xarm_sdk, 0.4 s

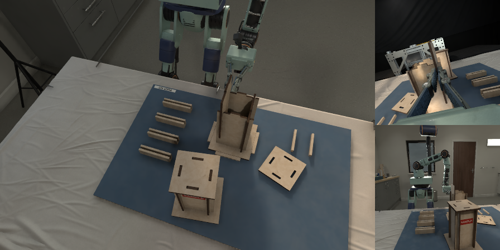R 474 323 198, 100 3 0, 3 -100 0, 5. Base. Camera 1000 425 838, -47 -25 -85, -35 93 -8
arm.set_servo_cartesian([473.9, 323.3, 198.0, -23.9, -89.8, -154.4])
arm.set_gripper_position(31)
base.move(0.0, 0.0, 0.0)

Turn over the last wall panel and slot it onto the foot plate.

arm.set_servo_cartesian([473.9, 323.3, 187.5, -25.1, -89.8, -153.2])
arm.set_gripper_position(0)
base.move(-0.1, 0.0, 0.0)
